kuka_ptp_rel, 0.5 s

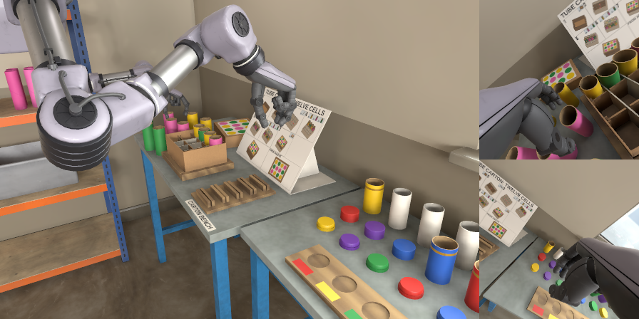R joints -6 49 132 34 -79 32, 438 -381 1133, 1 1 -100, 100 -1 1, 21, tips 15 29 124, 22 65 125, 5 65 125, -11 40 66, -27 37 60. L joints -6 31 100 26 -56 6, 463 435 943, 1 1 -100, -100 0 -1, 65, tips 15 -7 124, 24 -87 125, 5 -87 126, -11 -40 66, -27 -38 60. Torso joints 618. Base. Camera 36 -1027 1374, 41 82 -40, 89 -46 -4

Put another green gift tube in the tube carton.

R: PTP_REL {A1 0.02, A2 0.09, A3 -0.04, A4 0.06, A5 0.05, A6 0.02}
R: GRIP(20.7)
L: PTP_REL {A1 -3.79, A2 9.14, A3 -7.51, A4 -9.19, A5 3.68, A6 33.14}
